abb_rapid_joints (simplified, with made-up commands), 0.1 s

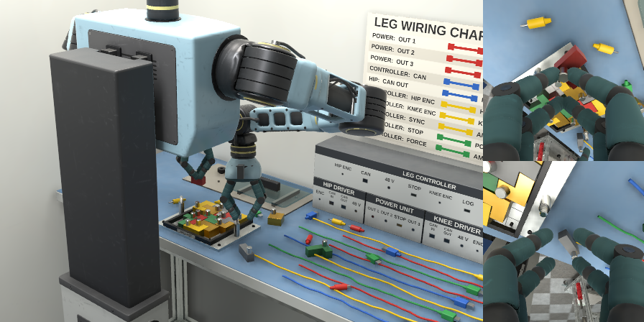R joints 67 18 -105 111 -110 85 -24, 268 -27 87, -13 -13 -98, 53 -85 4, 20, tips 19 -18 131, 19 18 131, -19 18 131, -19 -18 131. L joints 72 61 -103 125 -112 69 34, 338 191 108, -3 -7 -100, 83 -56 1, 5, tips 19 10 130, 19 -11 131, -19 -5 130, -19 5 130. Torso joints 853. Base. Camera -854 -944 787, 72 59 -37, 64 -77 1
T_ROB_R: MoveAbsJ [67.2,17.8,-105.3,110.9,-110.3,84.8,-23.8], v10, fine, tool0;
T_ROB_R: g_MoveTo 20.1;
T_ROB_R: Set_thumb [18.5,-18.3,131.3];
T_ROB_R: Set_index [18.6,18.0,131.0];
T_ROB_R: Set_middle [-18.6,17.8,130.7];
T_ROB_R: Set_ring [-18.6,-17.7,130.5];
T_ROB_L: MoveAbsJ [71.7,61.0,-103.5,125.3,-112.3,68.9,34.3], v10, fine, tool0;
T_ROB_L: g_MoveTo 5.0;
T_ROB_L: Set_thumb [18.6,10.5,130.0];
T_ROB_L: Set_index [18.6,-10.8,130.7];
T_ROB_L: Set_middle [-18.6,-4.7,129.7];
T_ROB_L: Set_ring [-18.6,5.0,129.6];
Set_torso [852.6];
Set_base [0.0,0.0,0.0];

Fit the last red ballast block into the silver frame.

T_ROB_R: MoveAbsJ [74.1,30.6,-111.1,117.3,-113.1,80.6,-55.8], v600, fine, tool0;
T_ROB_R: g_MoveTo 20.3;
T_ROB_R: Set_index [18.6,18.8,131.2];
T_ROB_R: Set_middle [-18.6,17.9,130.6];
T_ROB_L: MoveAbsJ [72.4,60.6,-105.8,128.7,-113.3,70.4,12.8], v150, fine, tool0;
T_ROB_L: g_MoveTo 0.0;
T_ROB_L: Set_thumb [18.5,-10.3,119.2];
T_ROB_L: Set_index [19.6,21.9,109.8];
T_ROB_L: Set_middle [-18.6,24.0,109.9];
T_ROB_L: Set_ring [-18.6,-23.7,109.8];
Set_base [-0.1,0.0,0.0];
